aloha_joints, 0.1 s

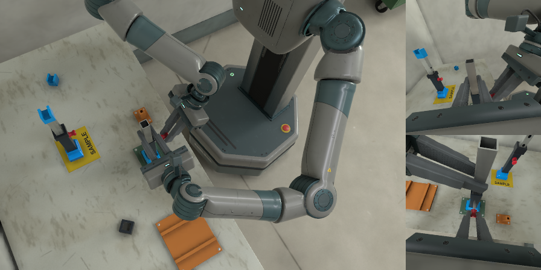R joints 97 1 -102 112 -114 93 -57, 549 81 888, 50 -9 -86, -18 -98 0, 17. L joints 58 39 -50 91 125 -71 -63, 609 70 970, -17 -92 -34, -98 18 0, 22. Torso joints 630. Base. Camera 792 446 1914, -29 -27 -92, -76 65 6
[1.008, 0.678, -0.869, 1.582, 2.183, -1.235, -1.091, 0.17, 1.691, 0.021, -1.776, 1.954, -1.990, 1.619, -0.994, 0.13, 0.630, 0.000, 0.000, 0.000]

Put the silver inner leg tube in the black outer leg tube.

[1.009, 0.678, -0.869, 1.582, 2.183, -1.237, -1.091, 0.00, 1.691, 0.025, -1.778, 1.941, -1.992, 1.613, -1.008, 0.00, 0.630, 0.000, 0.000, 0.000]
